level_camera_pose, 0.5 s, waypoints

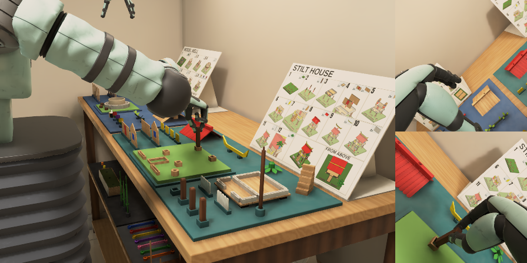R 2 299 1047, 7 100 5, 89 -8 45, 0, tips 14 33 104, 13 49 105, 6 38 53. L -270 -23 1324, 0 100 0, -91 0 -41, 81, tips 13 10 103, 18 -89 104, 3 -90 105. Base. Camera 388, 0 28 96, 100 0 0
R500575512507600505589492545000t500500500i500500500m500500500 L432494581500600500409500459081t500500500i500500500m500500500 B500500500

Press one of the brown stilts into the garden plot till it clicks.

R500577512506600505589492544000t504533480i508466478 B500501500
